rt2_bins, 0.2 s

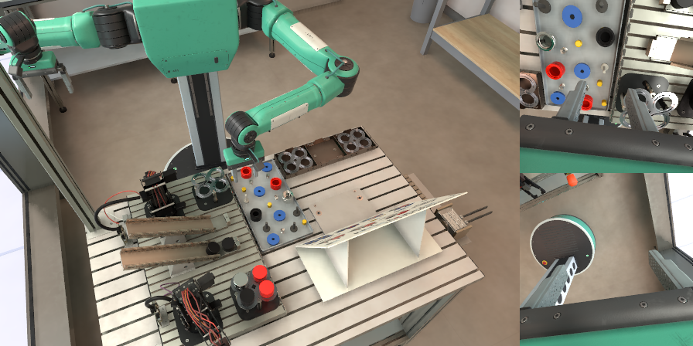R 295 -449 1169, -1 -1 -100, 0 -100 1, 110. L 592 86 976, -1 0 -100, 12 -99 -1, 54. Base. Camera 1331 -14 1926, -61 12 -78, 21 98 -1

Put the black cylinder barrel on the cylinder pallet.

0 128 128 128 128 128 128 0 147 135 97 128 127 132 141 128 128 128
